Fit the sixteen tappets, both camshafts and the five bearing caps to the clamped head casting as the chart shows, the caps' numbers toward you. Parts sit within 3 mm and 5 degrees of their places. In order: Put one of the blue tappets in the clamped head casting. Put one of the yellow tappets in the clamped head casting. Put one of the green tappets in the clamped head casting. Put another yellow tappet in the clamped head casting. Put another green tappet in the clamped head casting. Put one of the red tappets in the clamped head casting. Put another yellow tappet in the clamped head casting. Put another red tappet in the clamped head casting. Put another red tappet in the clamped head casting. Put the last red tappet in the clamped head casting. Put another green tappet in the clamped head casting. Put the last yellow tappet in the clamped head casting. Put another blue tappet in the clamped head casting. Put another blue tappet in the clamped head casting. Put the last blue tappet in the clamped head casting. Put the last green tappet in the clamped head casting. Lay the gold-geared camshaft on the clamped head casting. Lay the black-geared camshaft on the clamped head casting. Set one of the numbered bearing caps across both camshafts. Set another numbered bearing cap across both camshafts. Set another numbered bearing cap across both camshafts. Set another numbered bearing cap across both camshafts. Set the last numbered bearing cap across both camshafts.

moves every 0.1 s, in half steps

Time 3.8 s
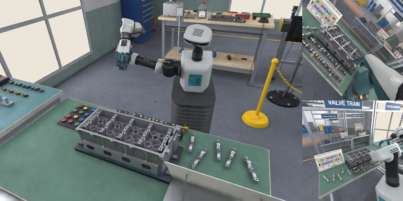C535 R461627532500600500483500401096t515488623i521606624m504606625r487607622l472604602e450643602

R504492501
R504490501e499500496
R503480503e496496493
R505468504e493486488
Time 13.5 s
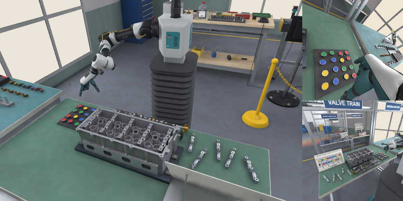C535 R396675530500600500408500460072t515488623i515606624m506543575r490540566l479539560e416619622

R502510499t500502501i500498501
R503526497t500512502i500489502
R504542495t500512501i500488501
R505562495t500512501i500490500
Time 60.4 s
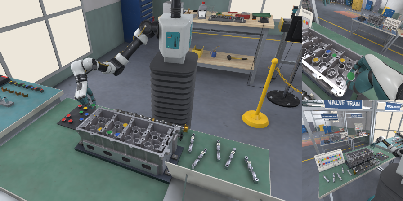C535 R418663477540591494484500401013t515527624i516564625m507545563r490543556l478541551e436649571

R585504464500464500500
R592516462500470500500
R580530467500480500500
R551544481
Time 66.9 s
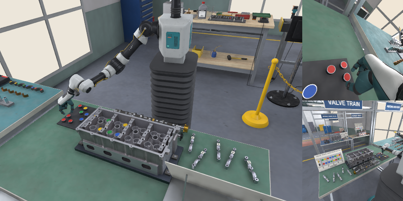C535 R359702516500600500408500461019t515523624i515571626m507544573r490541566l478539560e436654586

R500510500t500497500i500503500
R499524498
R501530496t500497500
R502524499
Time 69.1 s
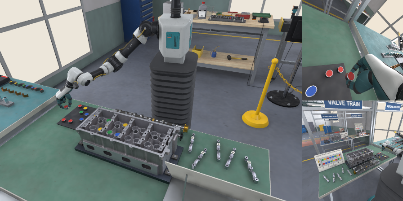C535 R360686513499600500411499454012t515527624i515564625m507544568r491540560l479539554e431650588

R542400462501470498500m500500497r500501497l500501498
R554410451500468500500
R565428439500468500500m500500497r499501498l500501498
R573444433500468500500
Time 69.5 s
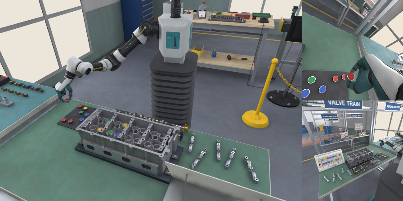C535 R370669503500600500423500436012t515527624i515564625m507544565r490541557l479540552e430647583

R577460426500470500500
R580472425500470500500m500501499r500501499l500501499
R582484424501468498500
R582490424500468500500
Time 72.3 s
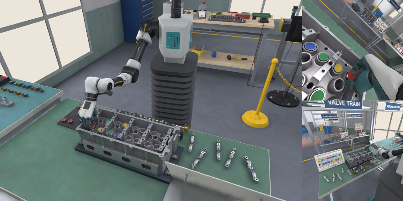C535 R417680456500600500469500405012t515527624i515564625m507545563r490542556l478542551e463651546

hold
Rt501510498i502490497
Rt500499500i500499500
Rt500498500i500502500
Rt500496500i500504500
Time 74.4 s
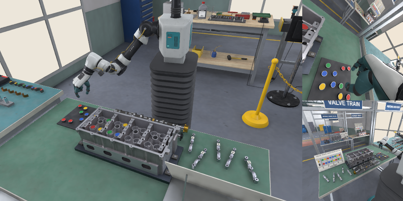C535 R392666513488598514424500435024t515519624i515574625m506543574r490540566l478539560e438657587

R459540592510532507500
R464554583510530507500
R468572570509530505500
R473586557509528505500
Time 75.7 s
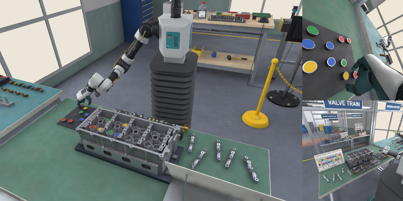C535 R382702535488595527408500461024t515519624i515574625m506543574r490540566l478539560e444662605

R496524499
R498530499
R500524500
R502512501
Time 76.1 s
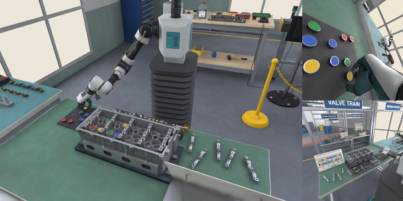C535 R381708535488595527408500461024t515519624i515574625m506543574r490540566l478539560e446664603

R502502501
hold
hold
Rt500505500i500495500
hold
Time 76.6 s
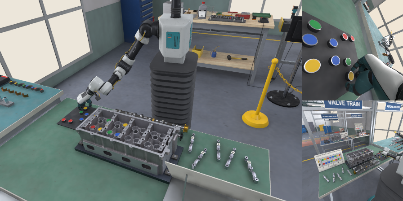C535 R381708535488595527408500460021t515522624i515572626m506543574r490540566l478539560e446664603

Ri500495500
Rt500504500i500495500
Ri500495500
Rt500504500i500494500
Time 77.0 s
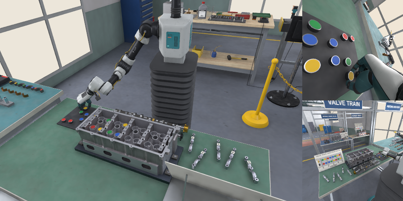C535 R381708535488595527408500460014t515526624i515566626m506543574r490540566l478539560e446664603

Rt500501500i500496500
Rt500506499i501492498m500500499r500500499l501500499
Rt501514496i502486495m500500497r500500497l501500497
R502492501t502520494i503481493
R502466501t502520494m500500497r500500497l501500497
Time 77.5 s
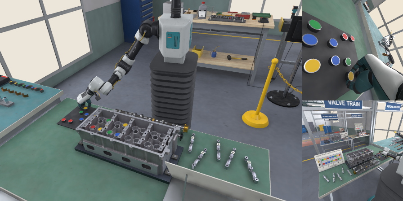C535 R381708535488595527408500461012t515527624i516564625m506543572r490540563l479539557e446664603

R502434499t502520494i503481494m500500497r500500497l501500497
R505404495500498500500m500500497r500500497
R511388491500496500500m500500497r500500497l500500498
R518384480500492500500
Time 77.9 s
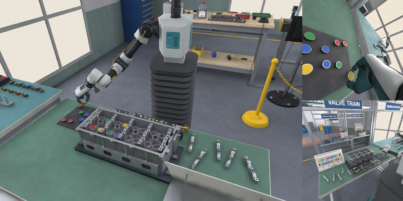C535 R382691534488596527409500459011t515527624i516564626m506543568r490540560l479539554e439659605

R526388468500490500500m500500497r500501497l500501498
R538398453501488498500
R549410439501488498500m500500497
R559430425502488501500m500501498r499501499l500501499
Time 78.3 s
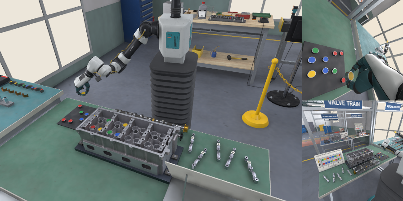C535 R389671525486596525412500452011t515527624i516564626m506543565r491540557l479540552e439658593

R563448416502488501500
R569466411500488500500
R571480410500488500500m500501499r500502499l500501499
R572490408500488500500
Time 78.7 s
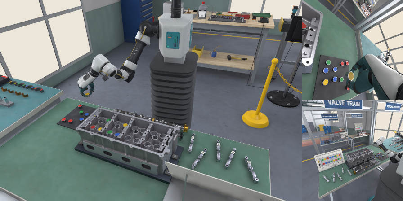C535 R402663506484596525417500445012t515527624i516564626m506545563r490542556l478541551e456662567

R571494410499488502500
R574498409499488502500
R571502410500488500500
R571510410498490499500
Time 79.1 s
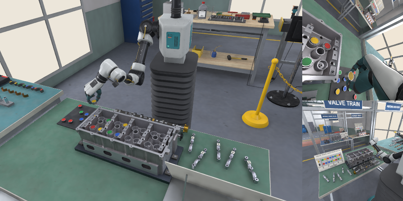C535 R416663487482595524422501438012t515527624i516564626m506545563r490543556l478542551e473659550

R565520419498494499500
R547536443
R522544473
R508534494
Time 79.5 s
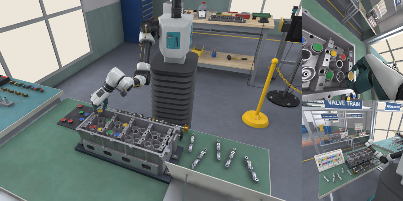C535 R426671474481595523424501435012t515527624i516564626m506545563r490543556l478542551e482657545

hold
hold
hold
hold
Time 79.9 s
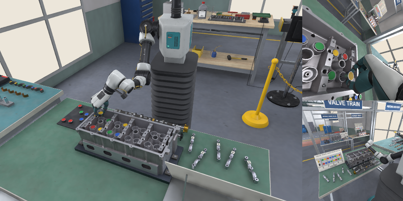C535 R426673474481596523424500435012t515527624i516564626m506545563r490543556l478542551e483657545

R499506502
R497516503
R496522505t503520494i502481493
R499520504
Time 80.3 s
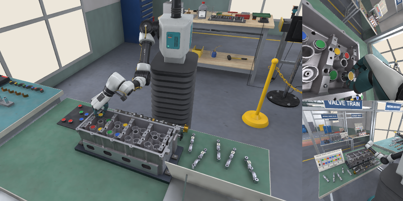C535 R425677474481596523424501435012t516527624i516564625m506545563r490543556l478542551e482658547

R502516501
R504512501
R504508501
R502506501
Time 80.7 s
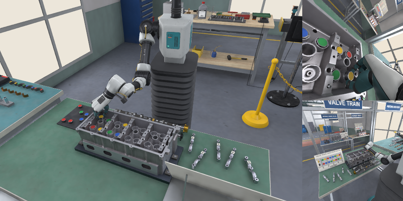C535 R425680474481596523424500435012t516527624i516564625m506545563r490543556l478542551e483659548

R502502501
hold
hold
Rt502515496i502486496
Rt500505499i500495499
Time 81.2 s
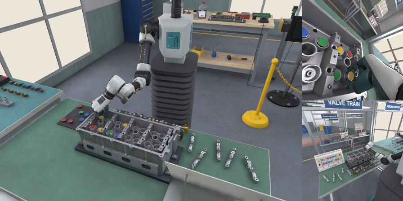C535 R425680474481596523424500435013t516527624i516564625m506545563r490543556l478542551e483659548

Rt500499500i500501500
Rt500497500i500503500
Rt500496500i500504500
R501492502
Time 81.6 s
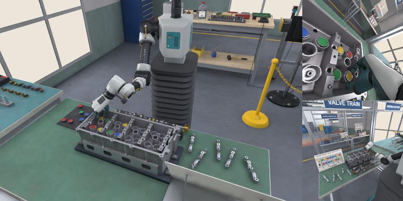C535 R425680474481596523424500435018t516523624i516567626m506545563r490543556l478542551e483659548

R501468502t500499500i500502500
R499442502
R490420514i500502500
R479414531499502502500i500502500m500499502r500499501l500499501
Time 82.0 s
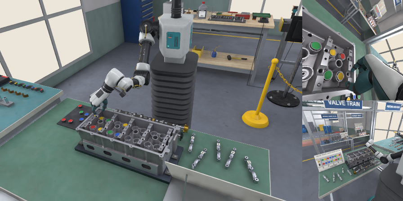C535 R423668476481596522423500436019t516523624i516569625m506545563r490543556l478542551e481657546

R459440555500506500500m500499505r500497503
R444472573500508500500t499500500m500500506r500498506l501498505
R435492583502510501500i499501500m500500506r500499504l501499504
R435496583502510501500m500500506r500500503l501498504
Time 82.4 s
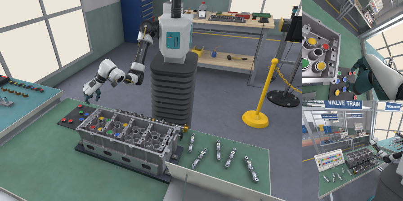C535 R411663491482596524420500440020t515523624i515571625m506544570r490540561l479540555e470659552

R435496583500510500500m500500502r500500502l501498503
R435496583500510500500m500500502r500500502
R434496585500510500500m500500502r500500502l500500502
R434498585500510500500r500500502
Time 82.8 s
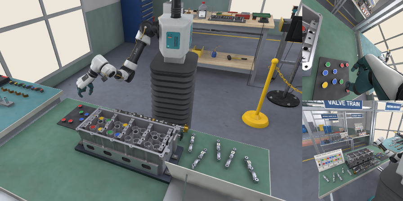C535 R397663508484596524416500446020t515523624i515571625m506544573r490540564l479538558e454661568

R435502581500510500500r500500502
R435508583502510501500m500500501r500500502l500501501
R438518580500510500500
R438530578500510500500
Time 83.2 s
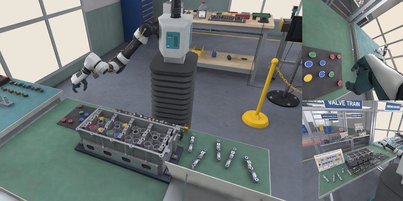C535 R383667526486596526412500452020t515523624i515571625m506544574r490540566l479539559e436655591

R442544573500510500500
R448558566500510500500
R460572553500510500500
R468582541500508500500
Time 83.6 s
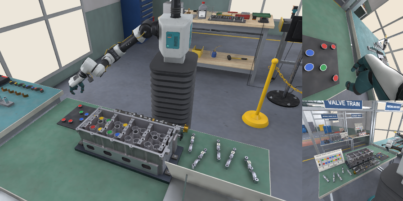C535 R373680539488595527409500459020t515523624i515571625m506544574r490540566l479539559e426644611

R477592529500506500500
R486596519
R495582509
R501562502
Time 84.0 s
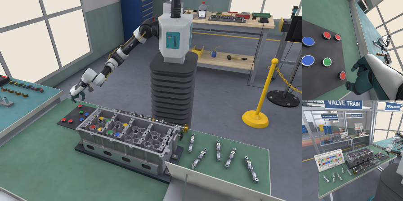C535 R370699542489595528408501460020t515523624i515571625m506544574r490540566l479539559e433652612

R502532499
hold
hold
hold
R498510499t500497500i500503500
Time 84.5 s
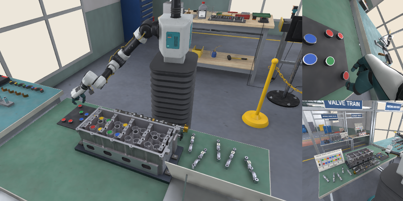C535 R370702542488595527408500460020t515523624i515571625m506544574r490540566l479539559e435654611

R496524499
R498528499
R500522500
R502514501
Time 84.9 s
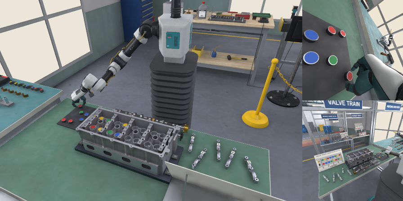C535 R369708542489595528408501460024t515520624i515574625m506544574r490540566l479539559e438657609

hold
hold
hold
Rt500506500i500495500
hold
